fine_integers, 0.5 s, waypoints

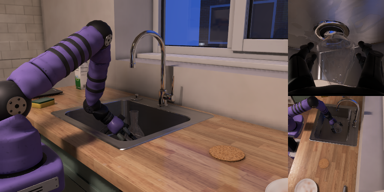R 592 125 784, 61 -36 -71, 50 87 0, 115, tips 18 -65 147, 18 65 147, -18 65 147, -18 -65 147. Camera -117 -720 1250, 66 72 -23, 74 -68 0
59165,12469,78397,6154,22876,-2557,11463,1845,-6534,14671,1842,6529,14693,-1842,6537,14685,-1842,-6512,14671

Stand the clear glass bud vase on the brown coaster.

59170,12465,78414,6157,22874,-2556,10320,1845,-6016,14676,1842,5788,14692,-1842,5774,14684,-1842,-5584,14666
